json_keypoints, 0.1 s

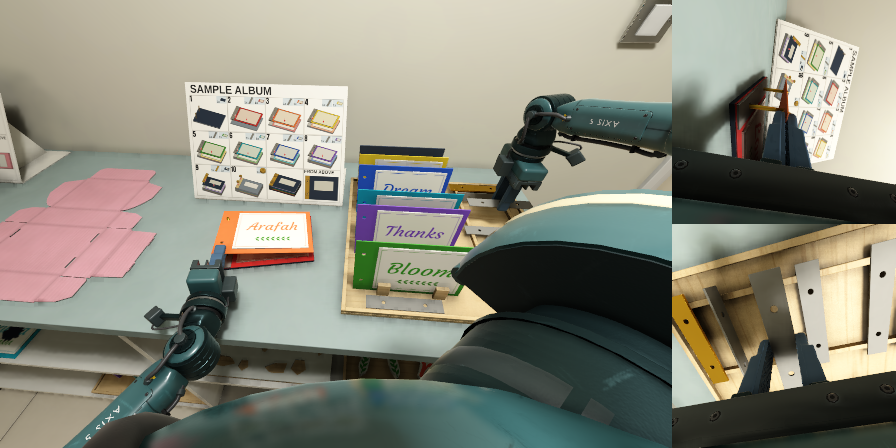R 271 -658 79, 0 0 -100, -76 65 0, 27. L 529 -66 55, 88 -47 -8, 2 -14 99, 1. Base. Head -36 44. Camera 96 -48 486, 58 -42 -69, -59 -81 0
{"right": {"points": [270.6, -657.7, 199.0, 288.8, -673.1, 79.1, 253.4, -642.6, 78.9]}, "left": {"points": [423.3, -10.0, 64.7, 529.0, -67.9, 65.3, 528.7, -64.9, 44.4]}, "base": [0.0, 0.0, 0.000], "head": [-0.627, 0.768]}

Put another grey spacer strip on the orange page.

{"right": {"points": [270.9, -657.9, 198.6, 285.2, -670.0, 78.6, 257.4, -645.9, 78.5]}, "left": {"points": [422.8, -10.5, 63.4, 528.1, -68.9, 62.5, 527.6, -66.0, 42.8]}, "base": [-0.2, -0.1, 0.000]}
